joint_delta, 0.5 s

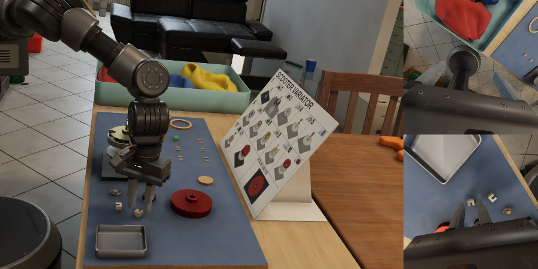R joints 10 110 -51 81 -53 25 42, 229 -778 43, 0 0 -100, -61 79 0, 27. L joints 150 -3 -113 102 -47 53 -156, 386 -29 324, 0 0 -100, 0 -100 0, 110. Torso joints 596. Base. Camera -190 -1580 623, 52 75 -40, 85 -52 13

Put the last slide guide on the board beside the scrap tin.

R486571529513478562421500 B500500500
